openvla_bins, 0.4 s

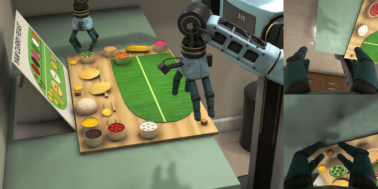R -231 -193 1918, 4 86 51, 100 0 -7, 35, tips 19 -26 131, 19 25 131, -19 25 131, -19 -26 131. L 129 17 1201, 4 86 51, -36 -47 81, 112, tips 19 66 131, 19 -66 131, -19 -66 131, -19 66 131. Base. Camera 843, -3 -86 -51

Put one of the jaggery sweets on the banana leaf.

128 134 132 128 128 128 23 128 140 129 128 120 128 128 118 128 128 137 128 128 128 128 128 128 128 255 128 128 128 128 128 128 128 128 128 128 128 128 128 128 128
